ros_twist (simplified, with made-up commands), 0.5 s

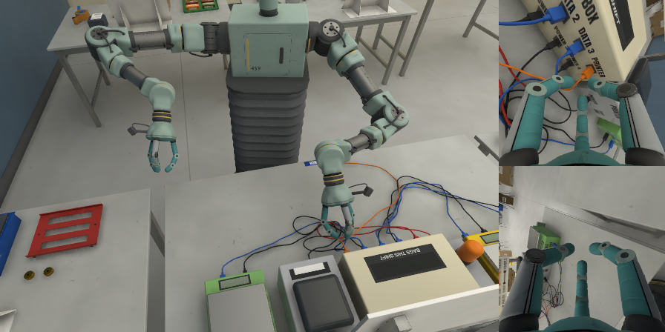R 502 -335 224, 74 0 -67, -67 0 -74, 27, tips 0 -21 146, 19 11 147, -18 11 147. L 658 250 134, 72 22 -66, 63 20 75, 27, tips 0 19 146, 20 -11 146, -21 -11 146. Base. Camera 1107 27 934, -66 -8 -75, -7 100 -4

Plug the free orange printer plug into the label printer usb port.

right_twist: {linear: {x: 0.000, y: 0.000, z: 0.000}, angular: {x: 0.00, y: 0.00, z: 0.00}}
right_gripper: {position: 0.027}
right_thumb: {thumb_x: 0.000, thumb_y: 0.000, thumb_z: 0.000}
right_index: {index_x: 0.000, index_y: 0.000, index_z: 0.000}
right_middle: {middle_x: 0.000, middle_y: 0.000, middle_z: 0.000}
left_twist: {linear: {x: -0.165, y: -0.003, z: 0.021}, angular: {x: -0.35, y: 0.59, z: 0.72}}
left_gripper: {position: 0.026}
left_thumb: {thumb_x: 0.000, thumb_y: 0.003, thumb_z: 0.000}
left_index: {index_x: -0.002, index_y: -0.001, index_z: 0.001}
left_middle: {middle_x: 0.004, middle_y: 0.002, middle_z: 0.001}
cmd_vel: {linear: {x: 0.000, y: 0.000}, angular: {z: 0.000}}
